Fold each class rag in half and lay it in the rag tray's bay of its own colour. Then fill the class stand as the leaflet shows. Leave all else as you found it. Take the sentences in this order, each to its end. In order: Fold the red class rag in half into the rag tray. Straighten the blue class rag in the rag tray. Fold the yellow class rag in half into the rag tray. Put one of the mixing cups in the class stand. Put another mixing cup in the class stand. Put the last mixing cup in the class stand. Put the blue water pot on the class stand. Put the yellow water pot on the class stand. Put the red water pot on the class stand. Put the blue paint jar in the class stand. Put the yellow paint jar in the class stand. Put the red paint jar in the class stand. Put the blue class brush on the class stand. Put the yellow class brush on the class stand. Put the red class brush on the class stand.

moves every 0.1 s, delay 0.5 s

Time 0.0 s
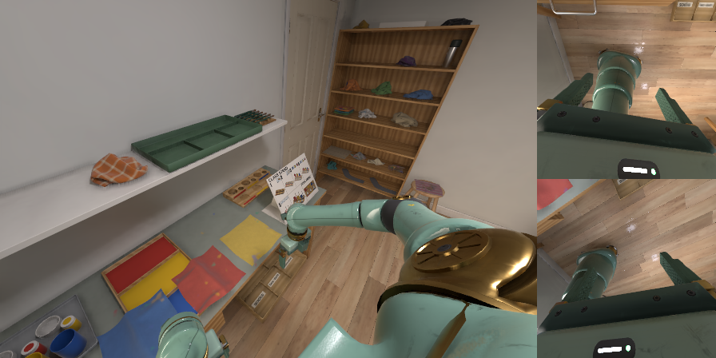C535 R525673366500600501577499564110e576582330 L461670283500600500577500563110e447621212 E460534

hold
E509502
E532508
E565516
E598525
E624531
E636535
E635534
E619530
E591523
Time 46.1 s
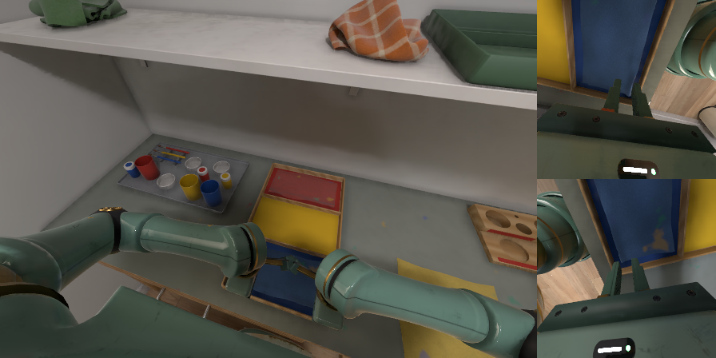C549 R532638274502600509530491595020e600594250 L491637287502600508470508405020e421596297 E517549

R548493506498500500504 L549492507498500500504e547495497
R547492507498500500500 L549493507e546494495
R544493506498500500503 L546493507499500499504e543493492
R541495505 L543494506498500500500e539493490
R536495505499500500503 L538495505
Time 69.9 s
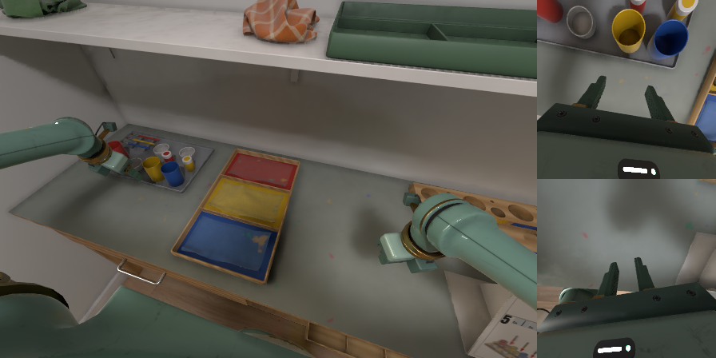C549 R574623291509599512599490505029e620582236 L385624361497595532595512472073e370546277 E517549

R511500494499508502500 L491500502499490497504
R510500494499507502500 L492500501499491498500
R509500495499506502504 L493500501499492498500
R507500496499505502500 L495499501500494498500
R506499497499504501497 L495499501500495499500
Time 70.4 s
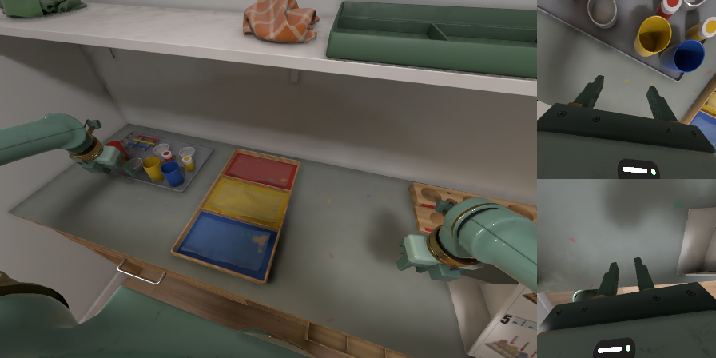C549 R582623287505600508599496484029e625578228 L378623362497596528600505495076e371548278 E517549

R504499497500503500500 L496500501500496499500
R502499498500502500500 L498500501500498499505
hold
hold
L500499499500500500497
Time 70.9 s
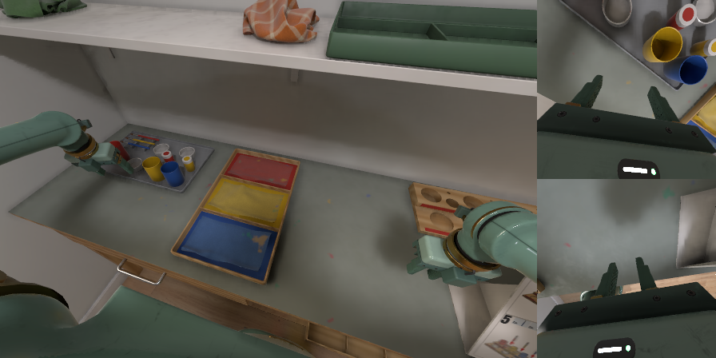C549 R587623284502600505596499473033e627575223 L374623363497596526599501510080e372550279 E517549

hold
hold
L500500500
hold
hold
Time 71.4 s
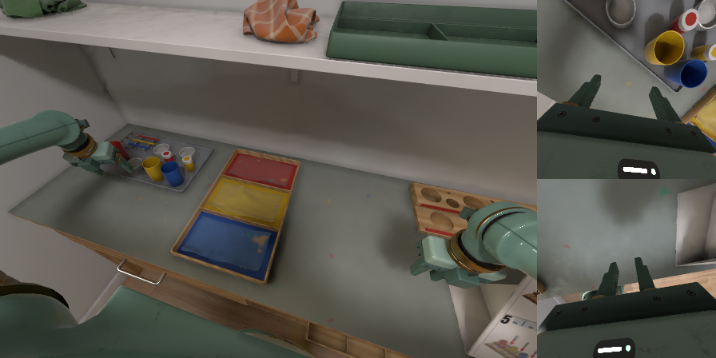C549 R588623284502600505596499471030e628575221 L373623363497597526599500513084e372551279 E517549

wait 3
B499502497
B496505493
B494509489
B492513484
B489517479
B487520474
B486524470
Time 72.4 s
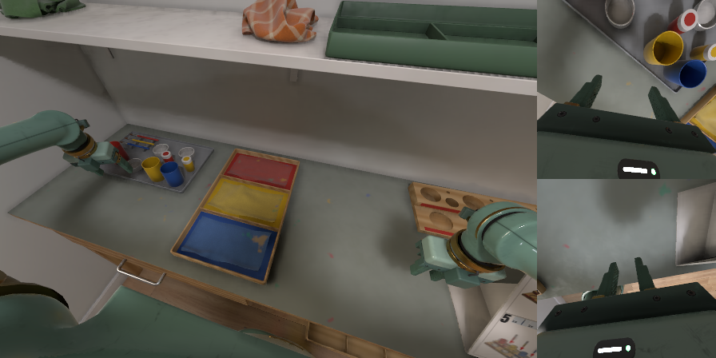C549 R588623283502600505596499471030e627575221 L373623363497597526599500513082e371551279 E517549

B484527466
B481530462
B480533459
B479535457
B478537454
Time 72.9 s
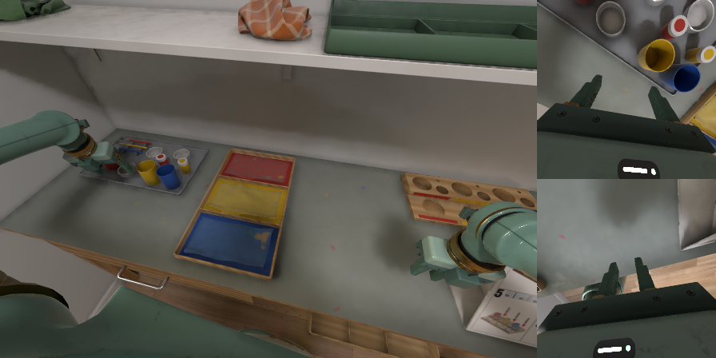C549 R588623284502600505596499471030e628575222 L373623363497597526599500513082e372551280 E517549

B477538452
B476539451
B476541450
B476541449
B476541449
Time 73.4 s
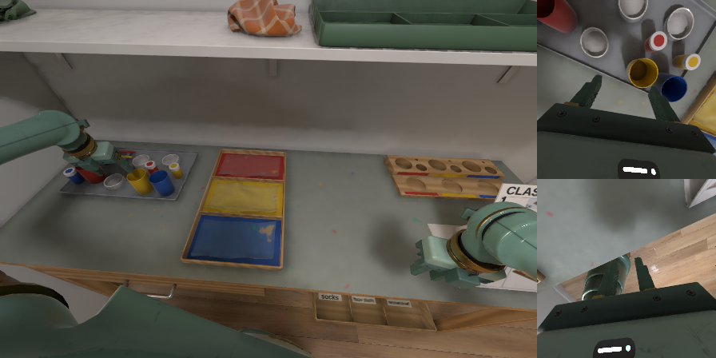C549 R588623284502600505596499471030e630575225 L373623363497597526599500513082e373551278 E517549

B476541450
B476540451
B477538452
B478537454
B479535457
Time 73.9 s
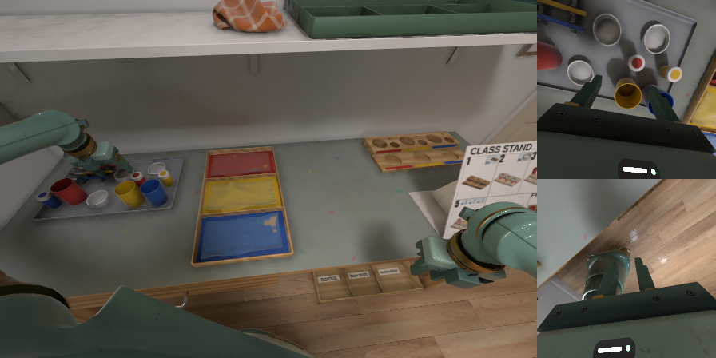C549 R588623284502600505596499471030e630575225 L373623363497597526599500513082e373551278 E517549

B480533459
B482530462
B484527466
B485524470
B487521474
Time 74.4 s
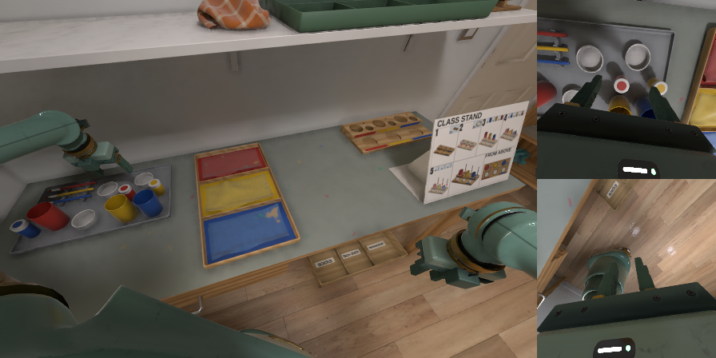C549 R588623284502600505596499471030e630575224 L373623363497597526599500513082e373551278 E517549

B489517479
B491513483
B494509488
B497506493
hold
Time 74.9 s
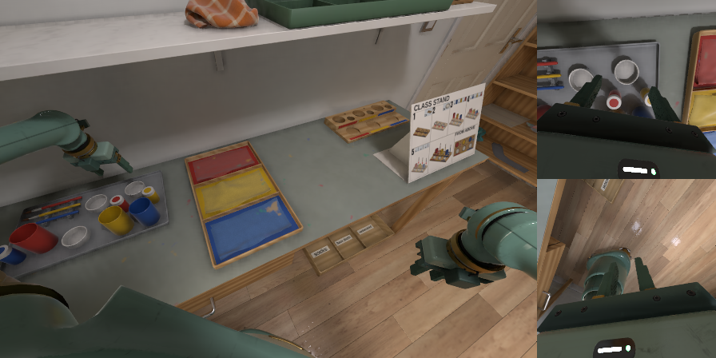C549 R588623284502600505596499471030e629575223 L373623363497597526599500513082e373551278 E517549

hold
hold
hold
hold
hold
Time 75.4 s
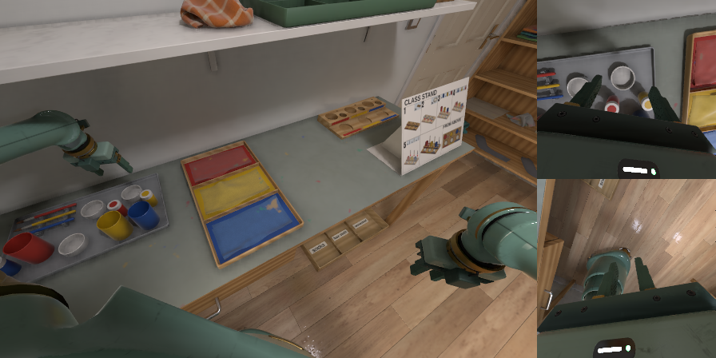C549 R588623284502600505596499471030e628575222 L373623363497597526599500513082e372551279 E517549

E513495
E538485
E567473
E585466
E581467
E556478
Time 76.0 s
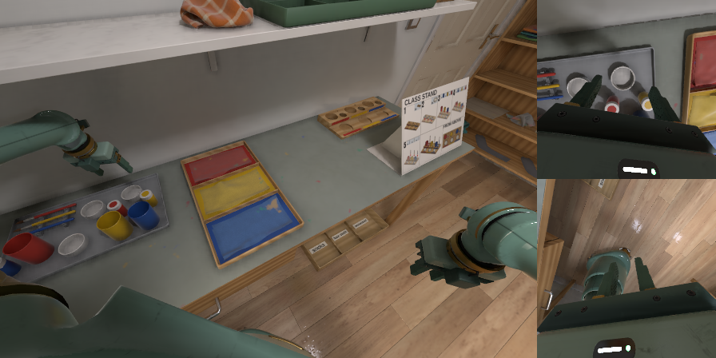C549 R588623284502600505596499471030e628575222 L373623363497597526599500513082e372551279 E517549

hold
hold
hold
hold
hold
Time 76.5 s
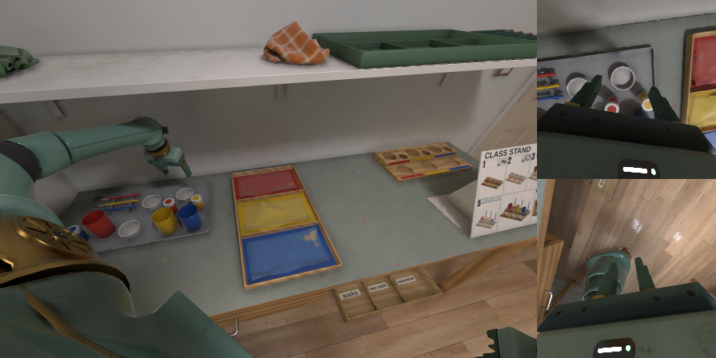C542 R600625252504600504582499442030e619577180 L422626395505597525598500481082e394554316 E536541

hold
L499509499
L499520498
L499531498
L497538498
L497538498500499500500
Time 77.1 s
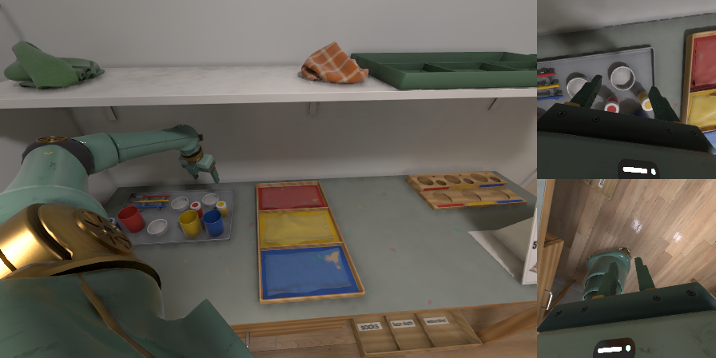C540 R602626241504600504575499434030e613578168 L439627402508597525596500471082e404554326 E541539

L498532498
L499524499
L500517499
L500512500
L500510500
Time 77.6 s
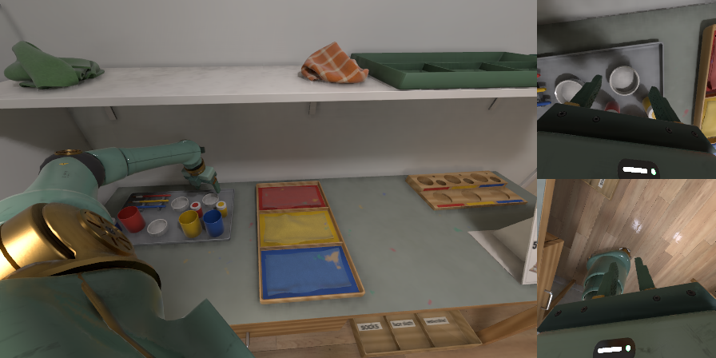C540 R602626241504600504575499434030e613578168 L439642401508597524596499471082e406561326 E541539

L500507500
L499504501
L500502500
hold
hold
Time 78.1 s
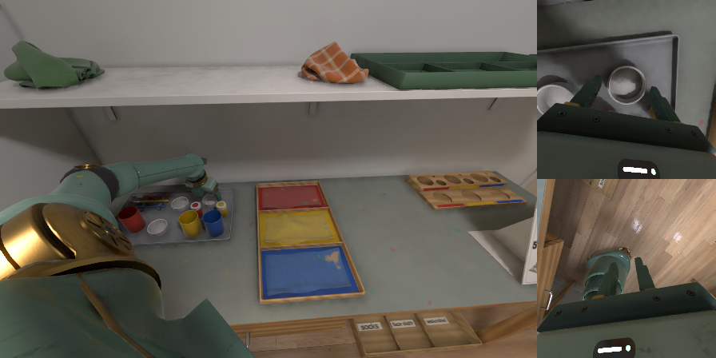C540 R602626241504600504575499434030e613578168 L438653401508597524596499472082e409570326 E541539

L500499500500500500494
hold
L500500500500500500494
hold
L500499500500500500494
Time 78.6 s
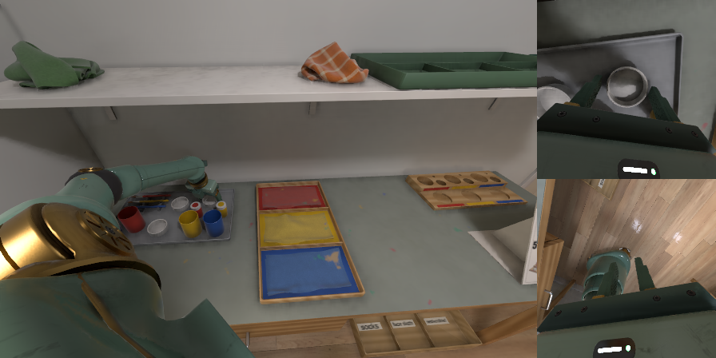C540 R602626241504600504575499434030e613578168 L438654401508597525596500472082e410572326 E541539

hold
L500499500500500500494
hold
hold
hold
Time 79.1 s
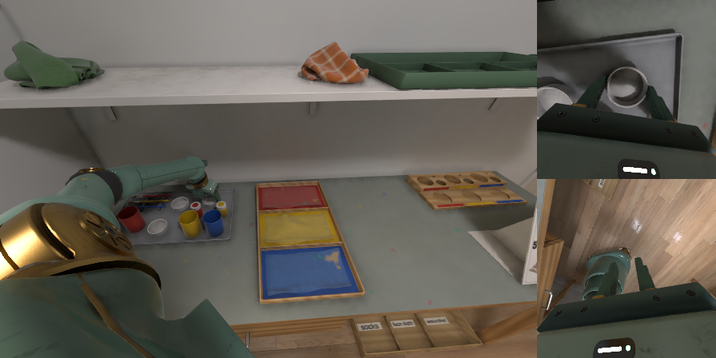C540 R602626241504600504575499434030e613578168 L438655401508597525596500472067e410572326 E541539

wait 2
L499494499
L499488499
L500480500
L500474500
L500471500
L500471500
L500476499500500500500
L501483499
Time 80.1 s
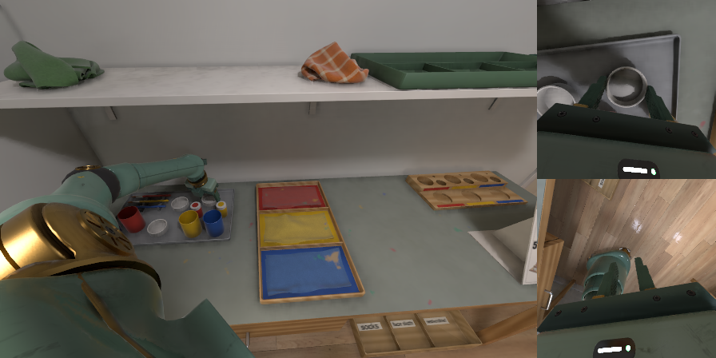C540 R602626241504600504575499434030e613578168 L438652401508597525596500472067e409570326 E541539

L507489499
L514493499500499500500
L525496497500497500500
L534497496500496500500
L540497495500496500500
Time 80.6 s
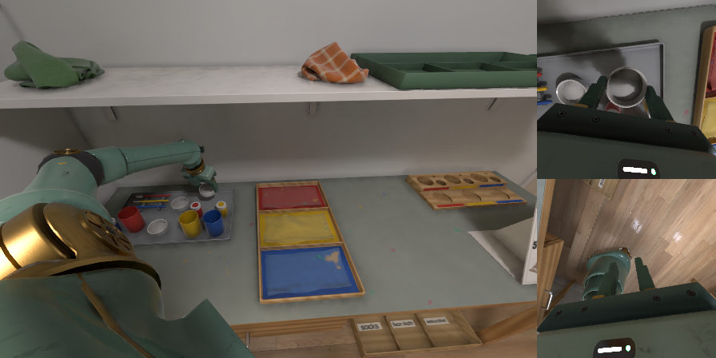C540 R602626241504600504575499434030e613578168 L438637401507597525596500472067e405559326 E541539

L541497494500497500500
L538498494500497500500
L533500494
L526506493
L520511493
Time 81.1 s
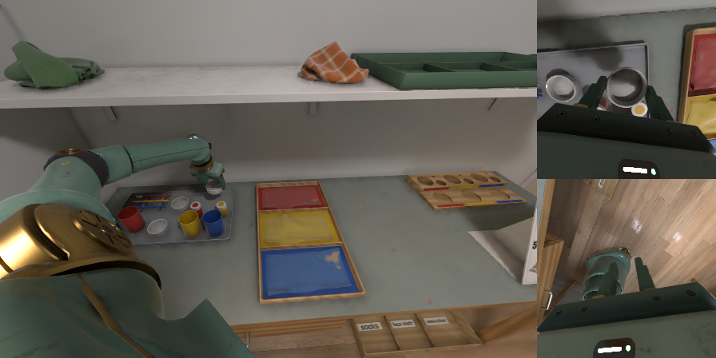C540 R602626241504600504575499434030e613578168 L449634400506597525597500476067e408562327 E541539

L515513494
L511513495
L506508497
hold
hold
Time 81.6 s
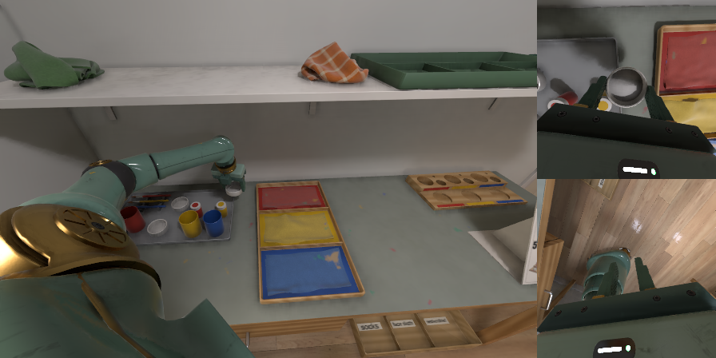C540 R602626241504600504575499434030e613578168 L467635397505597525598500480067e416571330 E541539

hold
Le498491503
Le498483506
Le498482507
Le499483506
Le500485505
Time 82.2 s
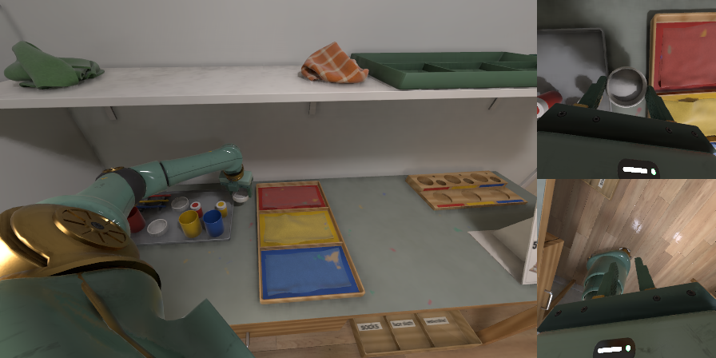C540 R602626241504600504575499434030e613578168 L473640395505597525598500480067e419575331 E541539

Le501485505
Le501486505
Le501487505
Le502487504
L500499499e503487504
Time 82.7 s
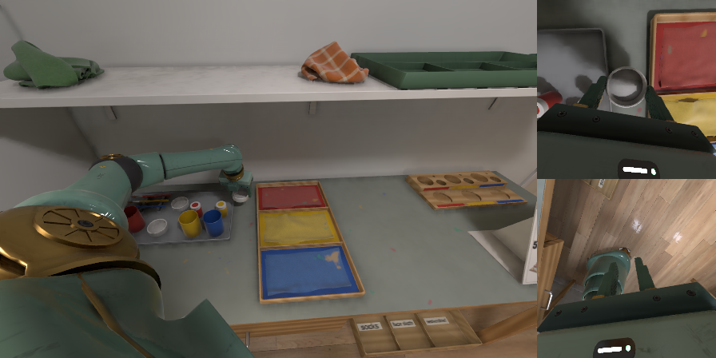C540 R602626241504600504575499434030e613578168 L473640395505597525598500480067e419567333 E541539

Le502489503
hold
hold
hold
hold
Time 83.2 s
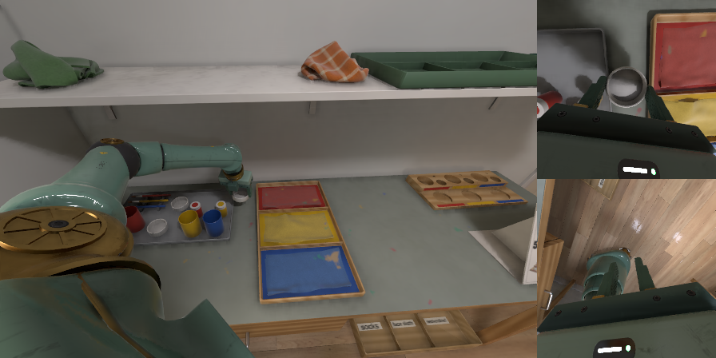C540 R602626241504600504575499434030e613578168 L473640395505597525598500480067e420559336 E541539

hold
B501499500
B503497500
B504495500
B505494500
B507494500
B508493500
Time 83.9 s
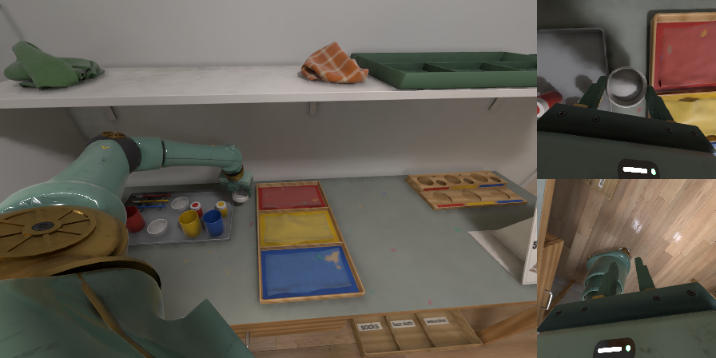C540 R602626241504600504575499434030e613578168 L472640395505597525598500480067e420557337 E541539

B509491500
B510489500
B511488500
B512487500
B513486500
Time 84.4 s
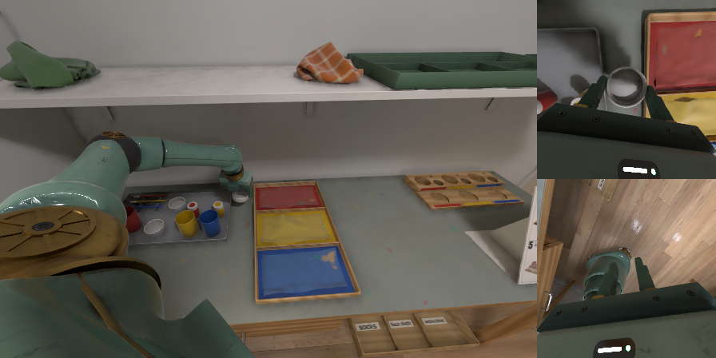C539 R602626241504600504575499434030e613578169 L473640395505597525598500480067e420557337 E541539

B514485500
B516484500
B517483500
B517482500
B518481500
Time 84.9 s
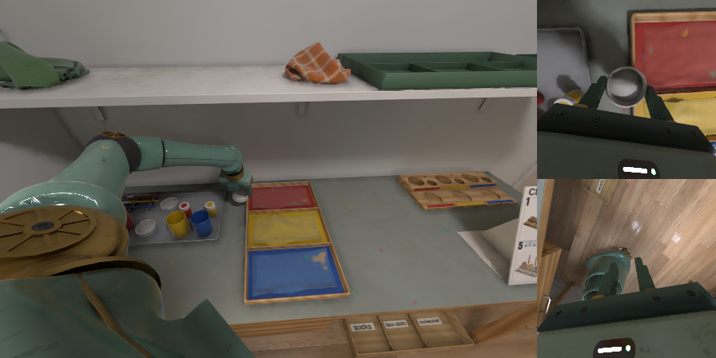C540 R602626241504600504575499434030e613578168 L473640395505597525598500480067e420557337 E541539

B520480500
B521478500
B522477500
B522477500
B523476500
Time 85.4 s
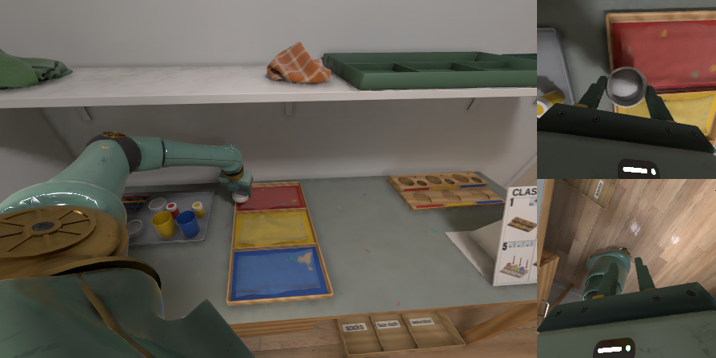C540 R602626241504600504575499434030e613578168 L472640395505597525598500480067e420557337 E541539

B524475500
B525474500
B526473499
B527472499
B527472500
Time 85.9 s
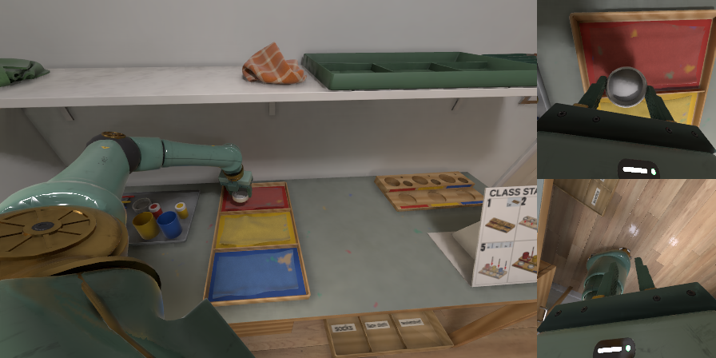C540 R602626241504600504575499434030e615578169 L472640395505597525598500480067e422557337 E541539

B528471500
B528470500
B529470500
B530469500
B530469500
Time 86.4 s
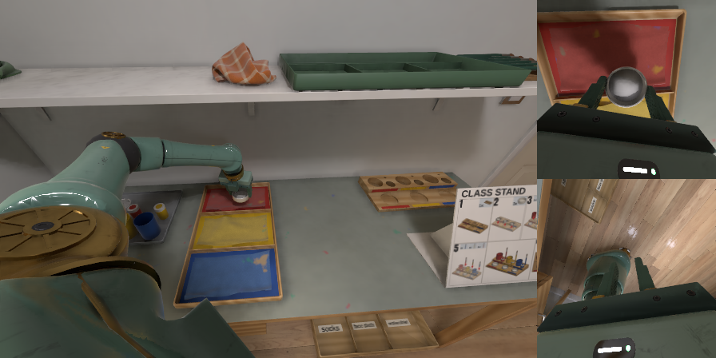C540 R602626241504600504575499434030e613578168 L473640395505597525598500480067e420557337 E541539

B531468500
B531468500
B531467500
B532467500
B533467500
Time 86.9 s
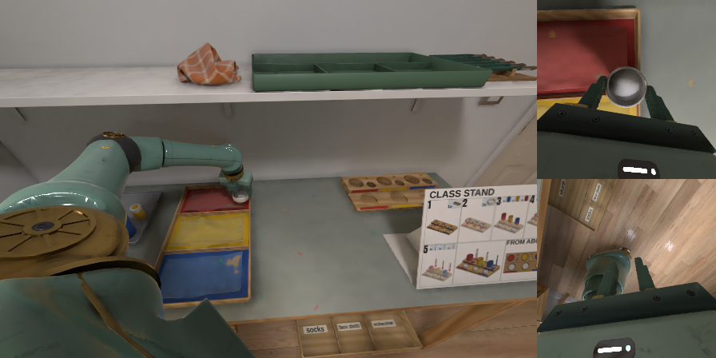C540 R602626241504600504575499434030e614578168 L473640395505597525598500480067e420557337 E541539

B533466500
B532466500
B532466500
B533466500
B533465500
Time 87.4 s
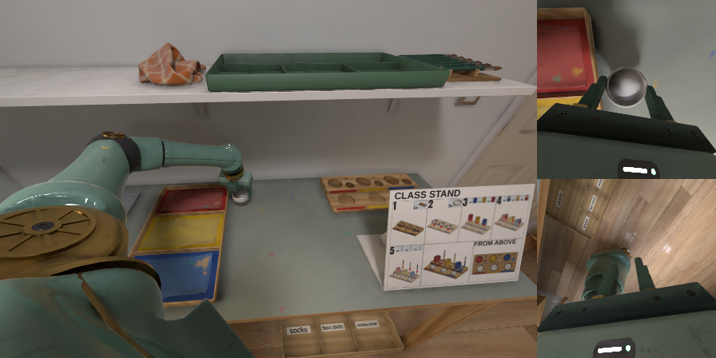C539 R602626241504600504575499434030e613578169 L473640395505597525598500480067e420557337 E541539

B533465500
B533466500
B533466500
B533466500
B533466500
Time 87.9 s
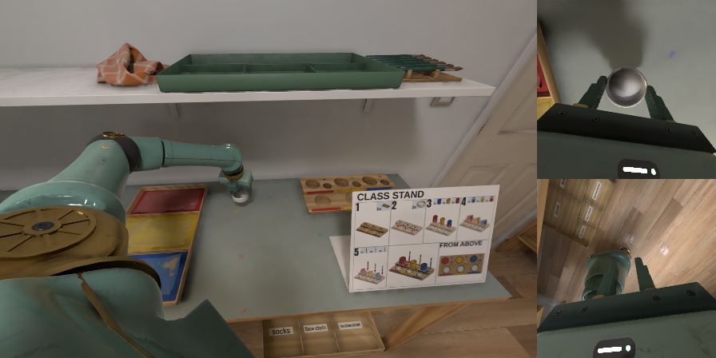C540 R602626241504600504575499434030e616578168 L473640395505597525598500480067e423557337 E541539

B533466500
B533466500
B532466499
B532467499
B532467500
